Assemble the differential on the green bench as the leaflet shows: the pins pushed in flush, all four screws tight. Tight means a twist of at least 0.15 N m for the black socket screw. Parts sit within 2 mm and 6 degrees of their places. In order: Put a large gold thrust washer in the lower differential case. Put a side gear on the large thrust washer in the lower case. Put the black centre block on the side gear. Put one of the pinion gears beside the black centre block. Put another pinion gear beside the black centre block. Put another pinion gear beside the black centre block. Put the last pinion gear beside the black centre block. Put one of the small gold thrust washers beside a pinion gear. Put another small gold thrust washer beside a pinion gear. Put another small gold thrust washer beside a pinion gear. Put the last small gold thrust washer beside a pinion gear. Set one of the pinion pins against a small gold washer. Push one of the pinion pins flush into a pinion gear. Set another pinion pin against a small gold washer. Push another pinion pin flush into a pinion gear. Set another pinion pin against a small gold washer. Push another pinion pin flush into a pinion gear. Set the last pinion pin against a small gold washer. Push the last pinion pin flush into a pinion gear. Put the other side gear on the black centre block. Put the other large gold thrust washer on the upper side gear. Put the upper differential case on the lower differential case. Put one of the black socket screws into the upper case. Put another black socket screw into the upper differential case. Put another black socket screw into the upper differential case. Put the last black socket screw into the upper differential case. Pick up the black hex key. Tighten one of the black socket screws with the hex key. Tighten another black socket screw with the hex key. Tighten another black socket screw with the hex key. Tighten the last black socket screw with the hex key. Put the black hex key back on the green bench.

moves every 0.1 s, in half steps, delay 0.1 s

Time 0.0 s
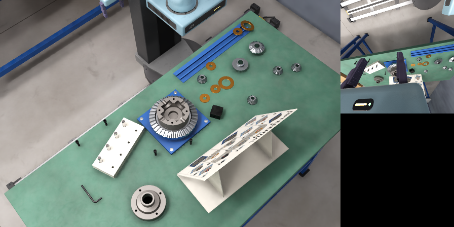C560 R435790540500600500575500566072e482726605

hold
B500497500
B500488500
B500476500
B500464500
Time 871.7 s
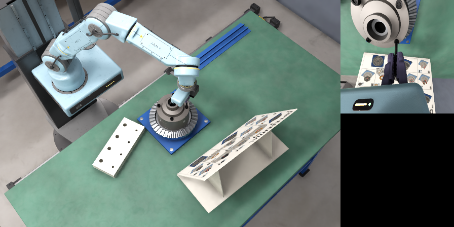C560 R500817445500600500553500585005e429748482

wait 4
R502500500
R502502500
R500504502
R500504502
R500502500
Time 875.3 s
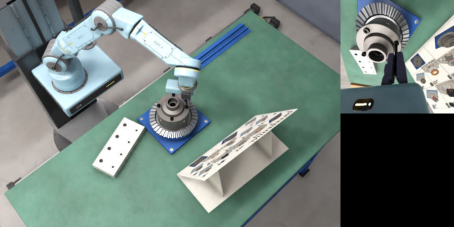C560 R500819444500600500595500468005e434751489

R500504498500566500500
R500504498500566500500
R498504500500566500500
R498504500500568500500
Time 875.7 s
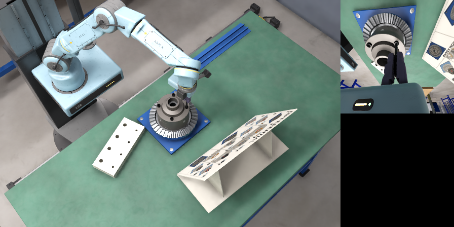C560 R500819444500600500572500431005e435752491

R498504500500566500500
R500504500500566502500
R500504500500566502500
R498504500500566500500
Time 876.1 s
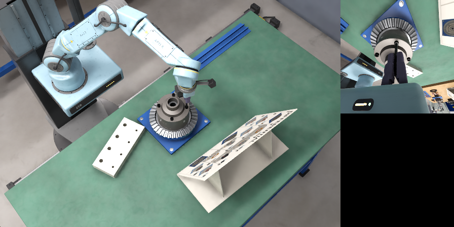C560 R500819444500600500529500404005e437752493

R498504500500566500500
R498502500500566500500
R498504502500566500500
R498504502500566500500
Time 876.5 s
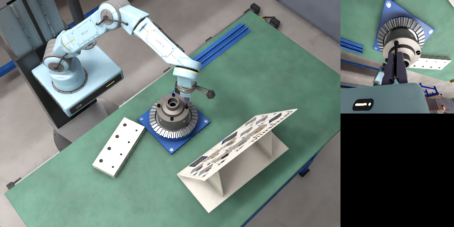C560 R500819444500600500478500403005e438754496

R498504500502566500500
R498504500502566500500
R498504502500564500500
R500504502500566502500
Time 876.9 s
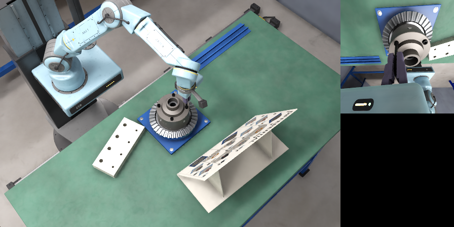C560 R499819444500600500428500430005e440755498

R500504502500568502500
R500504502500566500500
R500504502500566500500
R500504502500564500500
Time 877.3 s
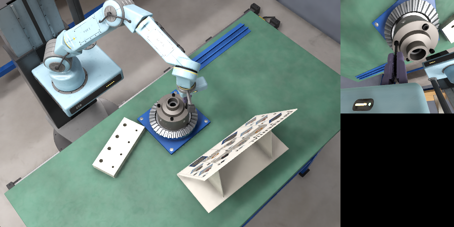C560 R499819444500600500405500468005e441756500

R500504502500554500500
R500504502500544500500
R500504502500540500500
R500504502500540500500
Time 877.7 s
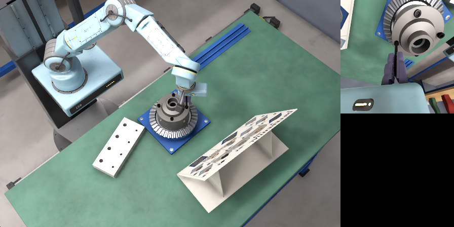C560 R499819444500600500401500514005e442757502

R500504502500540500500
R502504502500540500500
R502504502500540500500
R502504502500540500500
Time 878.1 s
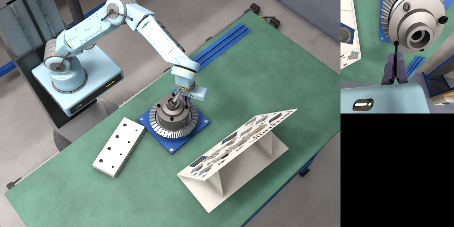C560 R499819444500600500410500544005e443758503

R502504502500540500500
R502504502500540500500
R502504502500540500500
R502504500502540500500
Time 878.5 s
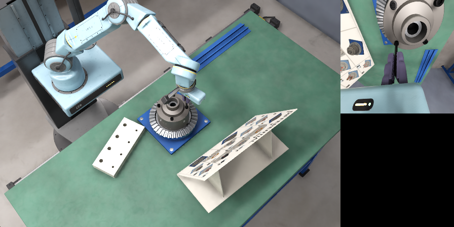C560 R499819444500600500425500567005e443758504

R502504500502540500500
R502504502500540500500
R502504500500534500500
R502504500500528500500
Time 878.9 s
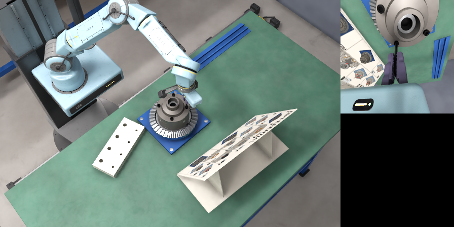C560 R499819445500600500452500588005e444760505

hold
hold
R500498500500500500500
R502494500
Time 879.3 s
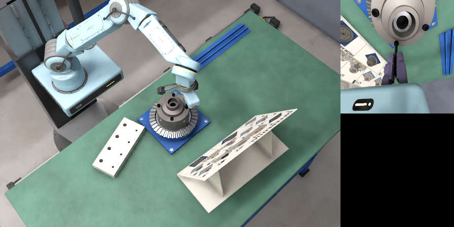C560 R499819445500600500461500592005e444760505

R502490500
R500490500
hold
R500498500500498500500
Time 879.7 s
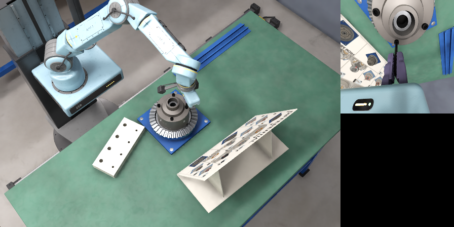C560 R499818445500600500461500592005e444759505

R500500500500486500500
R500500500500468500500
R498500500500448500500
R498500498500430500500
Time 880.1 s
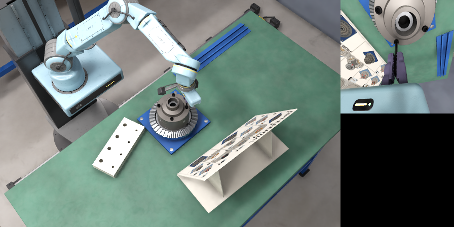C560 R499818445500600500450500587005e444759504

R498500498500416500500
R500500498500408500500
R500500498500404500500
R500500498500402500500
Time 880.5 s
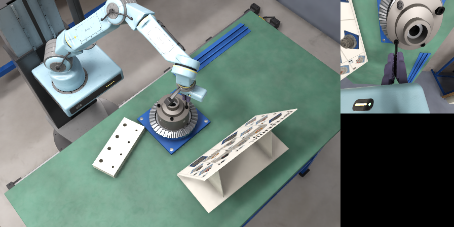C560 R499818444500600500406500534005e442757502

R500500498500402500500
R500498498500404500500
R502498496502404500500
R502500496502404500500
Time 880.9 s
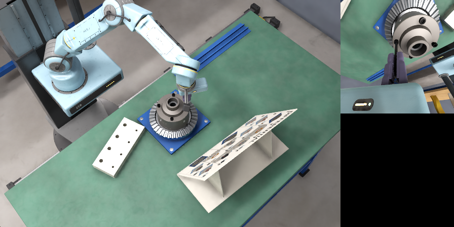C560 R499818444500600500405500469005e440755500

R502500498500404500500
R502500500500404500500
R502500502500402500500
R502500502500402500500
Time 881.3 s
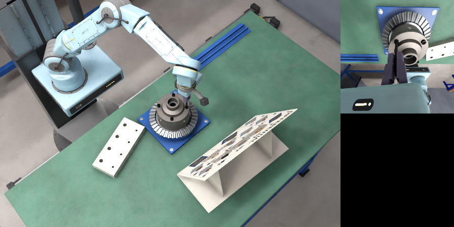C560 R499818444500600500459500409005e438753496

R502500500500404500500
R504500498502404500500
R502500500502402500500
R500500502500402500500
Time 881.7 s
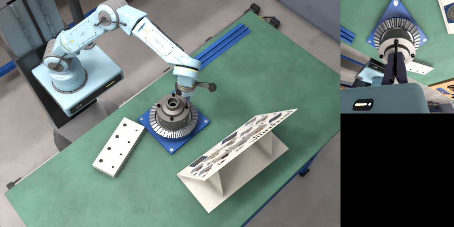C560 R500818444500600500531500405005e436752492

R500500502500404500500
R502498502500402500500
R502498502500402500500
R502500504500402500500
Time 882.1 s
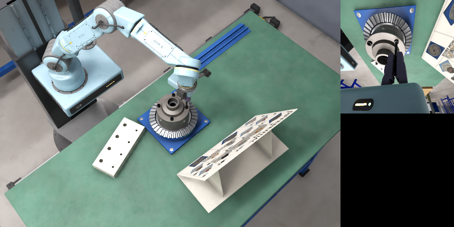C560 R500817444500600500588500452005e434750489

R500500502500404500500
R500500502500404500500
R500500502500404500500
R500500502498406500500
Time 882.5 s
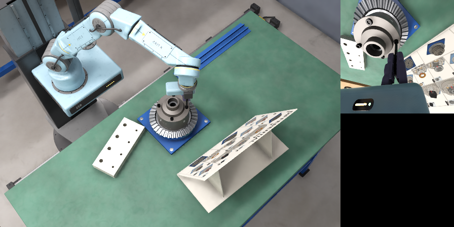C560 R500817445500600500597500524005e432749485

R498500502498412500500
R496500502500422500500
R498502500500442500500
R500500500500460500500
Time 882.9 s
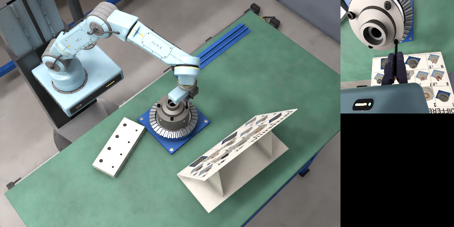C560 R500818445500600500564500577005e429748482

R500500500500480500500
hold
hold
R500500500500500500500
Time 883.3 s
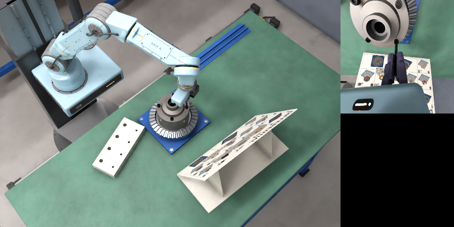C560 R500818445500600500553500585005e429748482

R500500500
hold
R500500502
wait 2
R498502500
R498504500
R500504500
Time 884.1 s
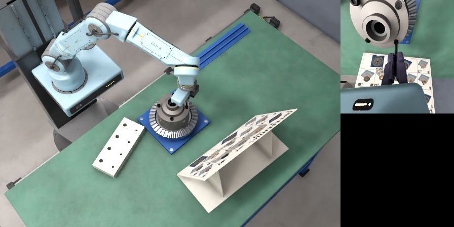C560 R499818445500600500553500585005e429748482

R500504500
R498504500
R498504500
hold
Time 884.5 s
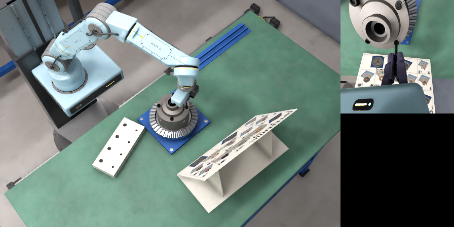C560 R499819445500600500553500585005e429748482

R500502500
R500504500
hold
R498504500
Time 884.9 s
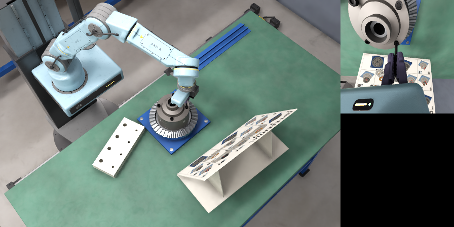C560 R499819445500600500553500585005e429748482

hold
R500500500
hold
hold
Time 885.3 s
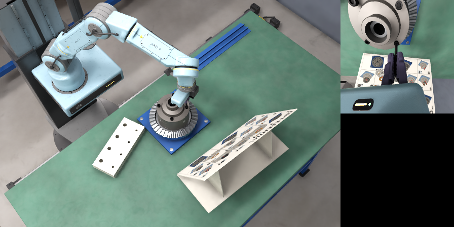C560 R499819445500600500553500585005e429748482

hold
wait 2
R500500502500510500500
R500502502500534500500
R500504500500550500500
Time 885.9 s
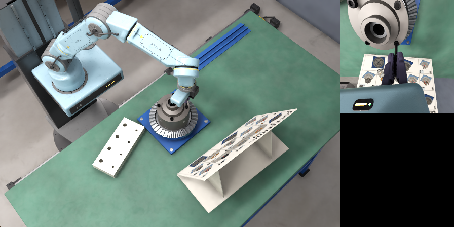C560 R499819445500600499563500578005e429748483

R500506500502550500500
R500506500502544502500
R500506500502542502500
R500504500500542502500
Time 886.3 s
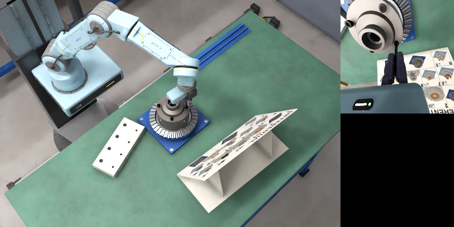C560 R500819445500600500586500551005e431749484

R500504500500542500500
R500504500502540500500
R500506500502540500500
R500504500502542502500
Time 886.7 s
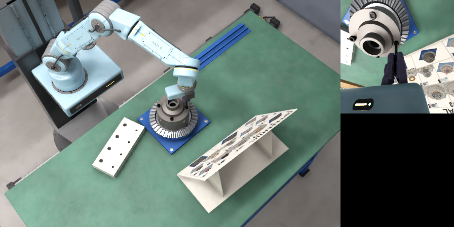C560 R500819445501600500597499526005e431749486

R500504500500542502500
R500504500500540502500
R500504500500540500500
R500506500502542500500
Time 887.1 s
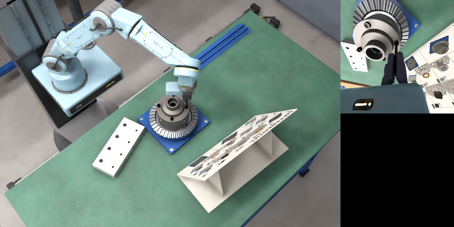C560 R500819445500600499600500491005e433750488

R500504500502542500500
R498504500502540500500
R498504500500540500500
R500504500500542502500
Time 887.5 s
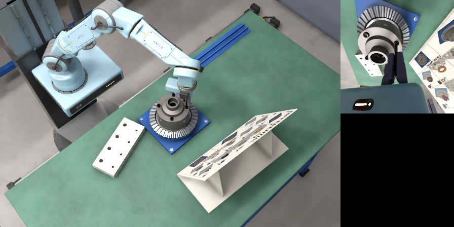C560 R500819444501600499592499460005e434750490

R500506500502540502500
R498506500502540500500
R498504500500542500500
R500504500500542502500
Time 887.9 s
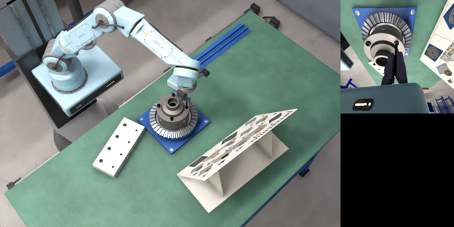C560 R500819444501600500578499437005e435751490

R500504500502540502500
R498506500502540500500
R498504500500540500500
R500504500500540502500
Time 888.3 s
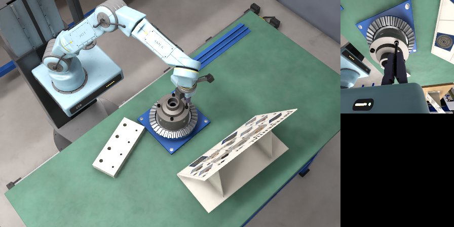C560 R500819444501600500554499416005e436752492

R500504500502540502500
R498504500502542500500
R498504500500542500500
R498504500500540500500
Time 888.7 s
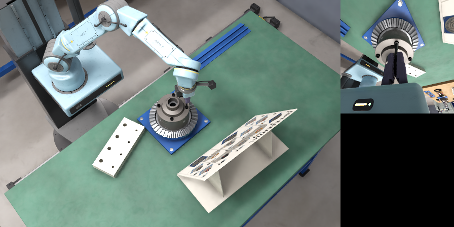C560 R500819444500600500522500402005e437753494

R500506500500542502500
R500506500500542502500
R498504500500540500500
R498504500502540500500
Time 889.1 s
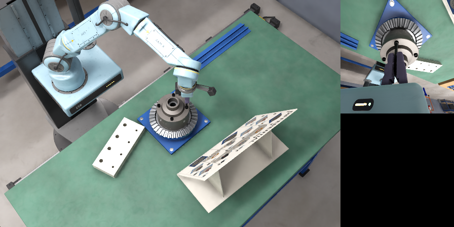C560 R500819444500600499495499400005e438753495

R498504500502542500500
R498504502500540500500
R498504502500540500500
R498504500502542502500
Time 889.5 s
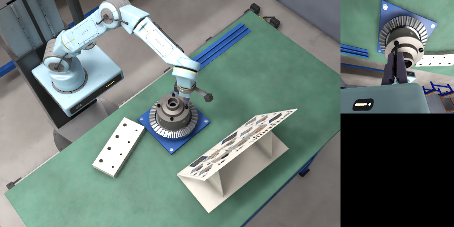C560 R499819444501600500461500408005e439754497

R498506500502542502500
R500506502500540502500
R500504502500540502500
R498504502500540500500
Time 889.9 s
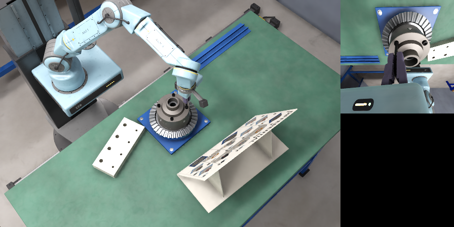C560 R499819444500600500437500422005e439755497

R498504502500540500500
R498506502500540500500
R498504500502540500500
R500504500502542502500
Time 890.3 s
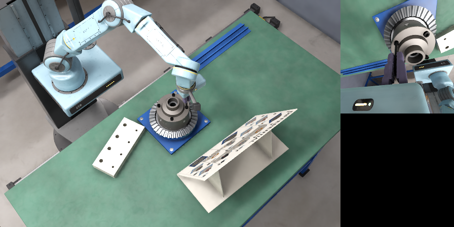C560 R499819444501600500414501449005e440755499

R500504502500542502500
R498504502500542500500
R498504502500540500500
R500504502500540502500
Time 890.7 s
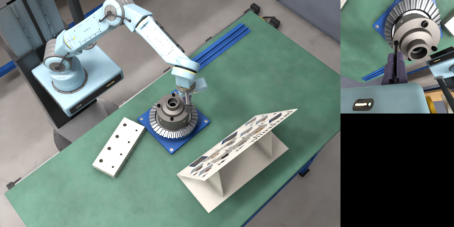C560 R499819444501600500403501475005e441756500

R500506502500540502500
R500506502500540500500
R500504500502540500500
R500504500502542502500
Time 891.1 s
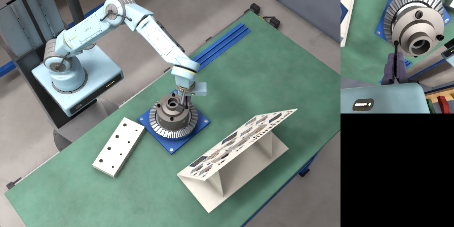C560 R499819444500600500400500508005e442757502

R500504500500542502500
R498504500500538500500
R500500500500498500500
hold
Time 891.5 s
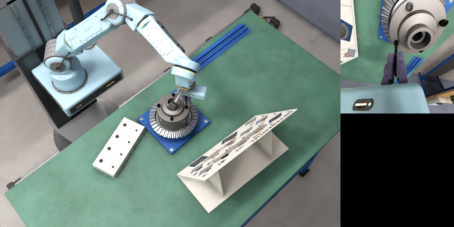C560 R499820444500600500403500526006e442757502

hold
hold
hold
R500500500500506500500
R500500500500510500500
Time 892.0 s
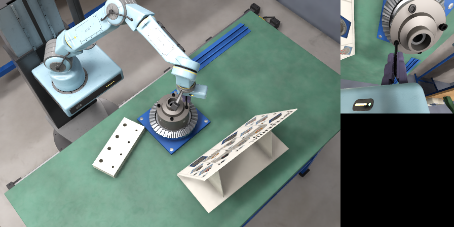C560 R499820444500600500403500524006e442757502

R500502500500512500500
R500502500500512500500
R502502500500508502500
hold
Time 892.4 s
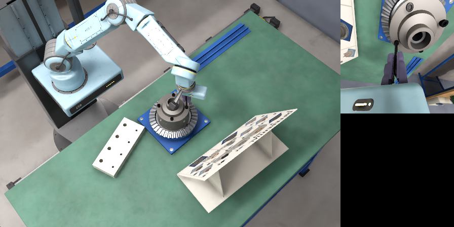C560 R499820444500600500405500531006e443757502

hold
R500502500500502500500
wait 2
R500502500500492500500
R500502500500484500500
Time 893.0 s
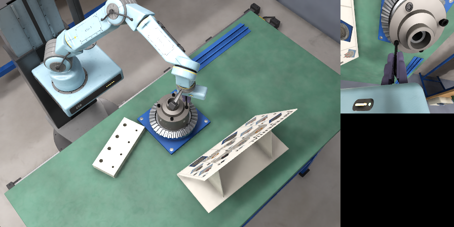C560 R499820444500600500405500530006e442757502

R502502498500482502500
R502502498500482502500
R500498500500488500500
R500494500
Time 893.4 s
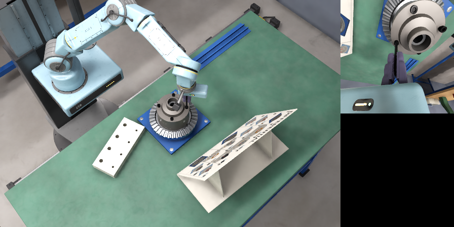C560 R499819444499600500401499517005e442757502

R500488500
R500484498
hold
hold
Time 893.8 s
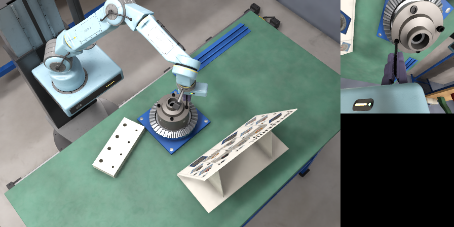C560 R499817444500600500401500516005e442757501

hold
R500498500500484500500
R500496500500468500500
R498494500500462498500
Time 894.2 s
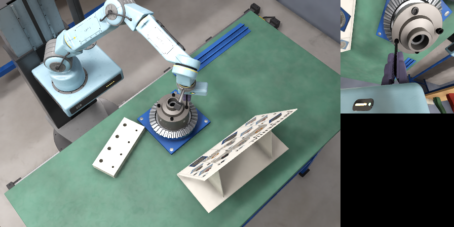C560 R499817444500600500400500508005e442756501

R498494500500462498500
R500492500500464500500
R502490500500464500500
R500488500500464500500
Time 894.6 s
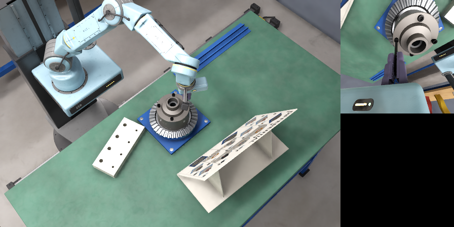C560 R499815444500600500403500476005e440755500

R498488498500464500500
R498488498500464500500
R498490500500464500500
R498490500500464500500
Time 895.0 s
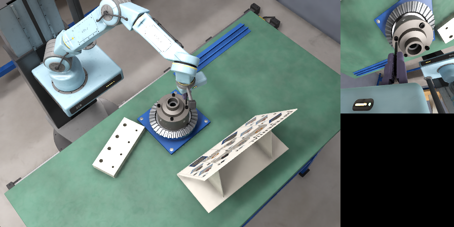C560 R499812444501600500413500450005e438753499

R498488500500464500500
R498488500500464500500
R496488500500464500500
R494490498500464500500
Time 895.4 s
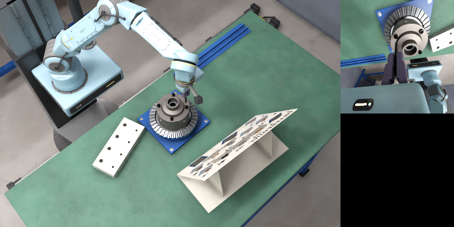C560 R498810444501600500431500428005e436751497

R492490499500464500500
R492494501500464500500
R494496502500464502500
R494496502500464502500
